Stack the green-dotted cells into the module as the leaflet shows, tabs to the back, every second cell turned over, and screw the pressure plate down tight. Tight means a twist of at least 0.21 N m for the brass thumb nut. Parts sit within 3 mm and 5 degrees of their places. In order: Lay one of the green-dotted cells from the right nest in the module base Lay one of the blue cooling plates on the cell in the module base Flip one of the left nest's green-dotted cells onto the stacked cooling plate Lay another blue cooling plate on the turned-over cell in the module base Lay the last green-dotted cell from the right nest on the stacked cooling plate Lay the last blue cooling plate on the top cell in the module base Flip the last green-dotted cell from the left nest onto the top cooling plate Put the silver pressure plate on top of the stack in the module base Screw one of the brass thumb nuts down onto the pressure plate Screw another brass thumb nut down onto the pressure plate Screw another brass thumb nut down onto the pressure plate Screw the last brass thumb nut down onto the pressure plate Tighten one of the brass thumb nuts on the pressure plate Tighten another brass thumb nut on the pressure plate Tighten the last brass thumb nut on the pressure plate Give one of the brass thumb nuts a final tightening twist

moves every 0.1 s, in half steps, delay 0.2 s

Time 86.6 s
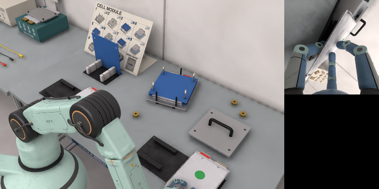C541 R532737391558548566532412536023t500481647i516511648m484511647e464635386

Ri494494499m506494499
Ri494494499
Ri493493498m506494499
R500504500500500500500i493493498m507493498
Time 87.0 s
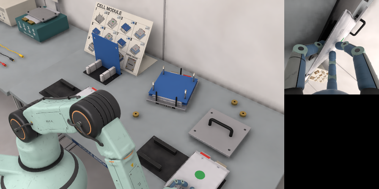C541 R532737391558548566532412536020t500479647i513510648m487510648e464635387

R500500500507500493500i493492498m507493498
R500494498514500488500i493493498m507493498
R500488498522500483500t500510496i488490491m512490491
R498482498527500478500t500520491i479486482m521487483
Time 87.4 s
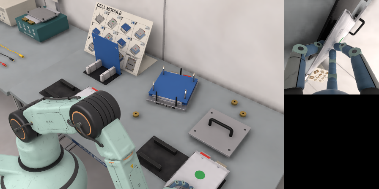C541 R532736391560543568528410532012t500478647i507506648m493506648e465637384

R498478498528500473500t500527486i472484474m528485475
R498474498530500473500i473486476
R500468498529500475500
R500462500525500478500
